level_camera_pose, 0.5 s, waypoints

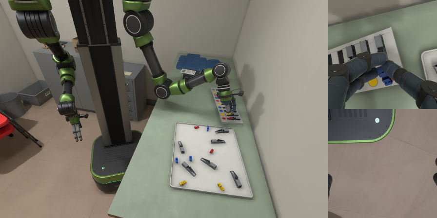R -530 824 777, 7 99 -13, 33 -15 -93, 126, tips 0 -75 146, 12 74 147, -12 74 147. L 393 553 722, 55 83 10, -35 34 -87, 0, tips 0 8 145, 12 -3 145, -12 -12 147. Base. Camera 1476, 2 62 79, 100 -3 0
R367706444507599487533485407126t500500500i500500500m500500500 L598638430555583510465534413000t500500500i500500500m500500500 B500500500

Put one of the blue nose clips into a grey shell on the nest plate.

R367706444507599486533485407126 L605649452564576508463540416000t500496498m500507497
